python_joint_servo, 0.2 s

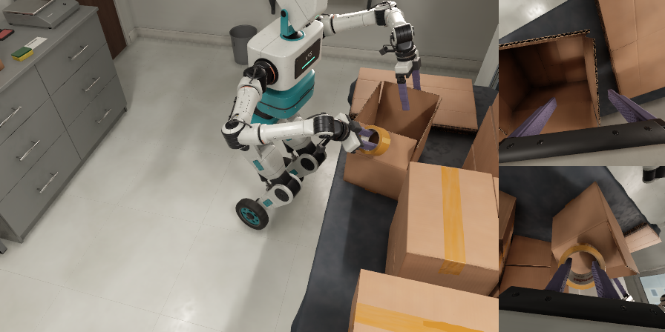R joints 86 70 -70 94 -57 63 156, 545 -245 263, 39 71 -59, -76 61 23, 49. L joints 111 15 -88 75 -90 94 -117, 572 58 266, 33 2 -94, -5 100 0, 128. Torso joints 249. Base. Camera 861 -1326 1248, -44 54 -71, 81 58 -6
right.servo_j([1.495, 1.225, -1.218, 1.648, -0.994, 1.098, 2.717])
right.gripper.move(0.049)
left.servo_j([1.929, 0.266, -1.532, 1.317, -1.571, 1.637, -2.039])
left.gripper.move(0.128)
torso.move(0.249)
base.move(0.000, 0.000, 0.000)

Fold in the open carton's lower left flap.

right.servo_j([1.501, 1.215, -1.268, 1.719, -1.027, 1.011, 2.762])
right.gripper.move(0.080)
left.servo_j([1.909, 0.174, -1.547, 1.168, -1.598, 1.604, -2.099])
torso.move(0.251)
